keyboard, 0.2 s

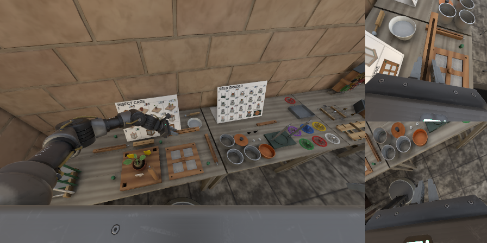R 601 473 82, 0 94 34, 100 0 0, 11. L -45 678 440, 68 72 14, 22 -2 -97, 21. Base. Head 0 52. Camera 828, 0 79 62, 100 0 0

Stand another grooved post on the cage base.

L> a13 r41 s15 k8 q4 j2 x13
